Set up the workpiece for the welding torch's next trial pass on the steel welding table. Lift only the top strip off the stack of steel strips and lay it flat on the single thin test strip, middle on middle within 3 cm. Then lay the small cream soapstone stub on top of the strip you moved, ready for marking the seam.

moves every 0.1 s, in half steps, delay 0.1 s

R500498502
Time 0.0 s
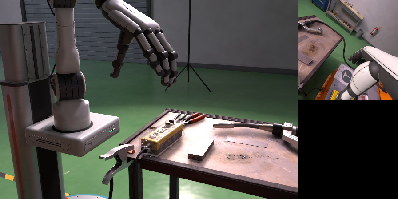C516 R494539448500600500589501455136t521485675i530648677m506649678r482650673l460647646e420483551

hold
Ri501500500m501500500r500485502l500497502
R498500500i503500500m502500500r501441491l502469509
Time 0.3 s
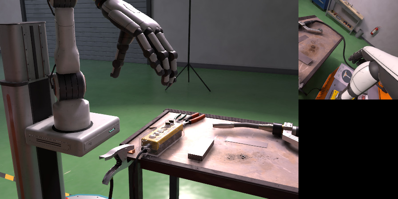C516 R494539448499600500589501455136t521485675i530648677m506649678r482649673l460647646e420483551

Ri503500500m503500500r502417458l509424494
Rr503432425l510415454
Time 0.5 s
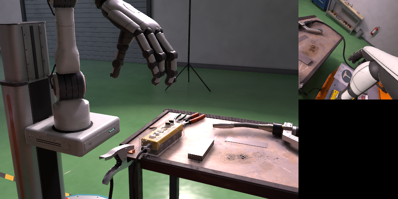C516 R494539447499600500589501455136t521485675i532648677m507649678r483605669l462624654e420483551

Rr502471436l506448436
Rr501495468l501487452
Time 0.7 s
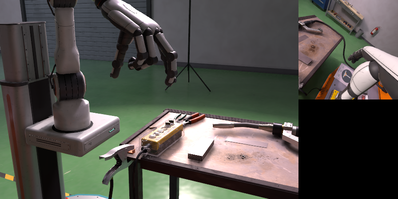C516 R494539447499600500589501455136t521484675i533648677m509649678r485557612l469557620e420483551

Rl500502483
Ri501498501r501500497l501502492
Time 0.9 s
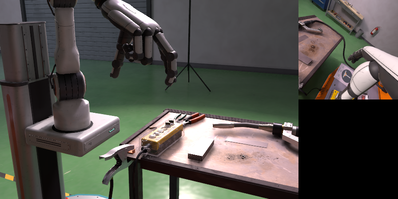C516 R494539447500600500589501455136t521484675i533648677m509649678r485557596l469554590e420483551

R507506509t500506501i501491501m500494500
R519520519t500511502i500486501m500488500
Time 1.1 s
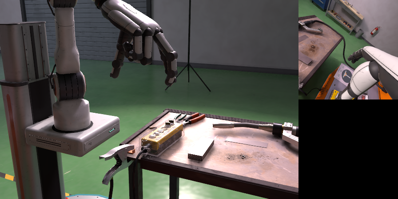C516 R494539448500600500589501455136t521484675i534647678m509649678r486557594l470555587e420483551

R533538534t500512501i500489500m500488500
R545552546t500512500i500490500m500488500
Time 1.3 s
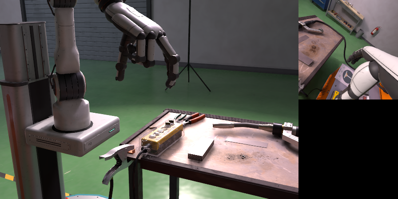C516 R496542450499600500589501455124t521493677i533636678m509640678r486557594l470556585e419483552

R554560555t500510500i500489500m500488500
R554560555t500511500i500489500m500488500
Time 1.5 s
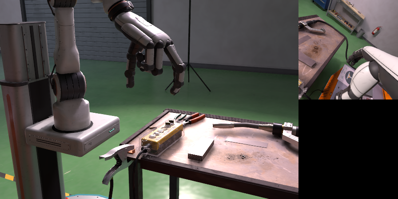C516 R502549455499600500589501455109t522501677i534630678m509633678r486557594l470556585e419483554

R554562555t500511500i500490500m500488500
R554560555t500510500i500489500m500488500
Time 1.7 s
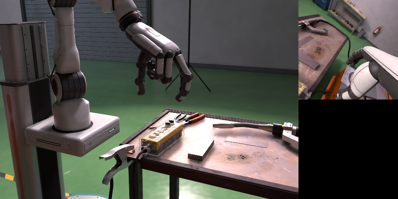C516 R508556461499600500589501455095t522507677i534622678m509625678r486557594l470556585e418483555

R556562555t500510500i500489500m500488500
R554562555t500510500i500489500m500488500
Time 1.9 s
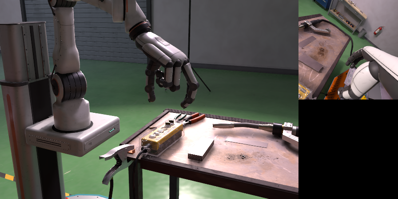C516 R514562467499600500589501455081t522514677i534615678m509617678r486557594l470556585e418483556

R554562555t500510500i500488500m500488500
R556562555t500510500i500487500m500488500
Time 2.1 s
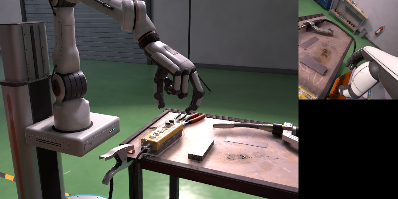C516 R520569473499600500589501455067t521520677i534608678m509609678r486557594l470556585e418483555

R554562555t500510500i500494500m500489500
R554564555t500510500i500494500m500495500
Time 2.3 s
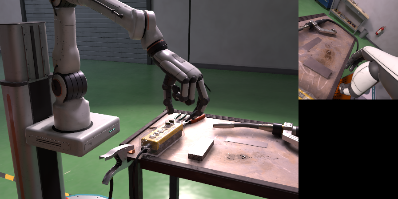C516 R526576479499600500589501455053t521526677i534600678m509601678r486557594l470556585e420483554

R554562553t500499500i500497500m500499500
R554564553t500506499i500493499m500496499r499500498l500500498
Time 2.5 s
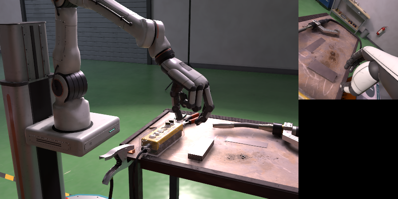C516 R532583485499600500589501455044t522532677i534597678m509597678r486557594l470556585e422483553

R552568553t500503500i500499500m500498500r499500500l501500500
R547572548t500505500i500501500r500500501l500500501
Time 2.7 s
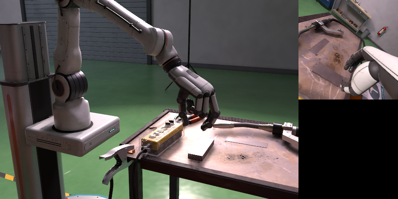C516 R538590491499600500589501455040t522533677i534594678m509595678r486557593l470556584e426483551

R537566538t500503500i500500499m500499500r500500501l500500501
R524554526i500501500m500501500
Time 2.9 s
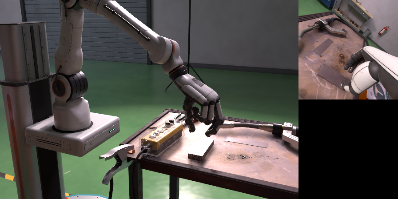C516 R543598496499600500589501455038t522535677i534595678m509595678r486557594l470556585e431484549

R512532514
R501514504
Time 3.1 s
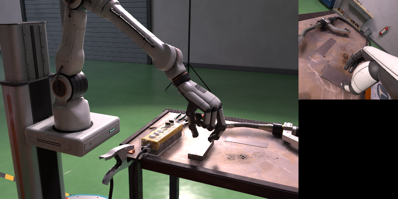C516 R546604498499600500589501455037t522537677i534595678m509595678r486557594l469556585e435485548

hold
hold
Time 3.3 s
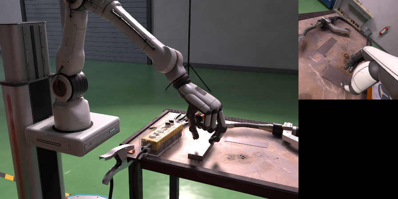C516 R546605498499600500589501455038t522537677i534596678m509596678r486557594l469556585e436485547

hold
hold
hold
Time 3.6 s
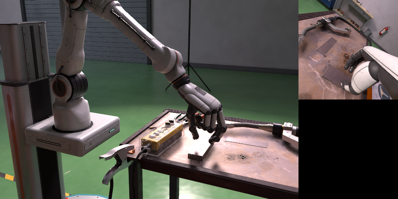C516 R546605498500600500589500455038t522537677i534596678m509596678r486557594l469556585e436485547

R498496500
hold
hold
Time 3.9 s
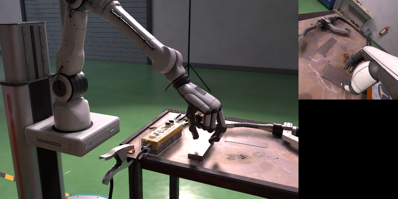C516 R546604498500600500589500455038t522537677i534596678m509596678r486557594l469556585e436485547

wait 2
R500500500
R502502502
R502504502
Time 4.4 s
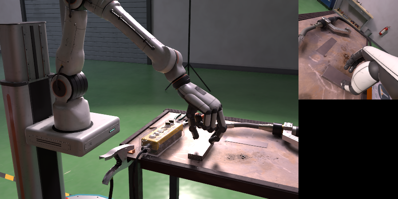C516 R546604498500600500589500455038t522537677i534596678m509596678r486557594l469556585e436485547

R500504502
R498506502
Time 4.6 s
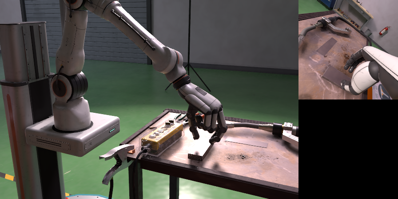C516 R546605498500600500589500455038t522537677i534596678m509596678r486557594l469556585e436485547

R498508502
R498508500
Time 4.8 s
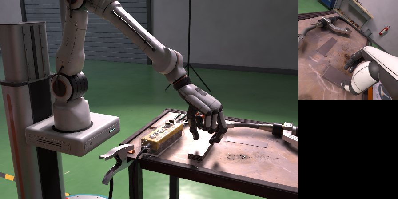C516 R546606498500600500589500455038t522537677i534596678m509596678r486557594l469556585e437485547

R498508500
R498508500
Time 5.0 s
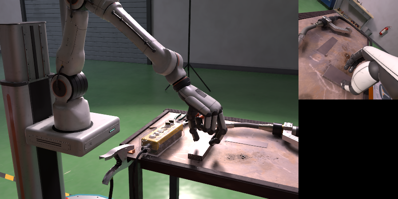C516 R546607499500600500589500455038t522537677i534596678m509596678r486557594l469556585e437486547

R498508500
R498508500
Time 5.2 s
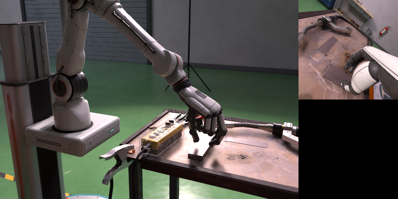C516 R546608498500600500589500455038t522537677i534596678m509596678r486557594l469556585e438486546

R498508500
R498508500
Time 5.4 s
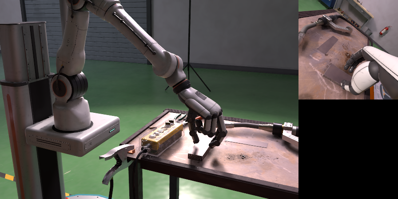C516 R546609498500600500589500455038t522537677i534596678m509596678r486557594l469556585e438486546

R498510500
R498498500
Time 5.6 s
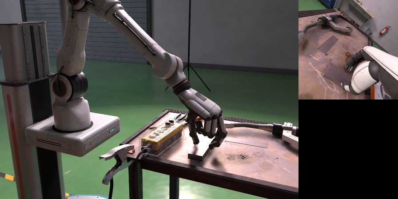C516 R546609498500600500589500455038t522537676i534596678m509596678r486557594l469556585e439486546

hold
hold
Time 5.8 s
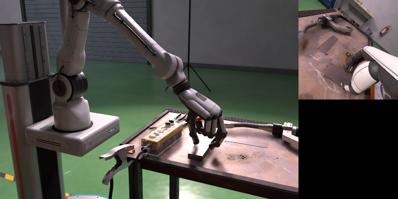C516 R546609498499600500589501455037t522537676i534596678m509596678r486557594l469556585e439486546

hold
hold
